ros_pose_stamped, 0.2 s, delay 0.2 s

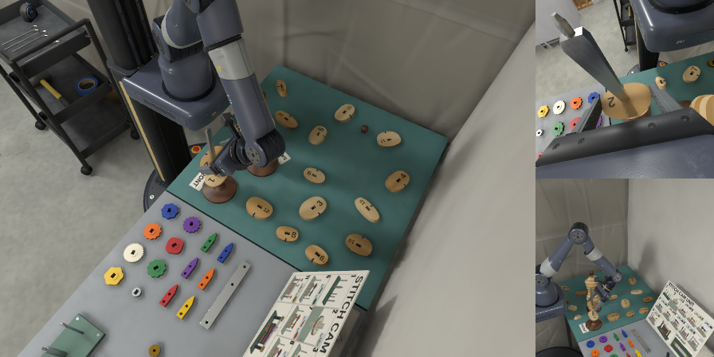R 300 -187 166, -71 -2 -70, -3 100 0, 85. Base. Camera 727 -592 986, -28 44 -85, 84 55 1
pose: {position: {x: 0.3001, y: -0.1866, z: 0.1662}, orientation: {x: 0.014, y: -0.923, z: 0.004, w: 0.385}}
gripper: {position: 0.0854}
base: {forward: 0.0000, left: 0.0000, turn_left: 0.000}

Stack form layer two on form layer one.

pose: {position: {x: 0.3009, y: -0.1856, z: 0.1075}, orientation: {x: 0.014, y: -0.924, z: 0.005, w: 0.382}}
gripper: {position: 0.0795}
base: {forward: 0.0001, left: 0.0001, turn_left: 0.000}
